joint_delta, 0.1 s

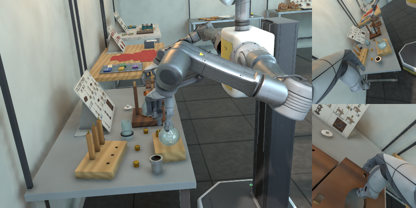R joints 2 93 -26 86 105 -29 -15, 499 -728 79, 0 0 -100, 100 3 0, 58, tips 13 14 134, 25 88 135, 7 88 135, -11 47 60. L joints -7 86 30 108 121 -87 -42, 443 517 316, 0 0 -100, -45 89 0, 20, tips 14 -25 134, 16 -77 135, 7 -47 80, -11 -44 71. Torso joints 654. Base. Camera 456 1425 727, 1 -94 -35, -100 2 -7

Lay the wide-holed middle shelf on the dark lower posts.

R512544481566449510606485t502537491i498481497m499481496r500500500 L500500500500500500499499t500500500i500500500m500500500r500500500 B500500500
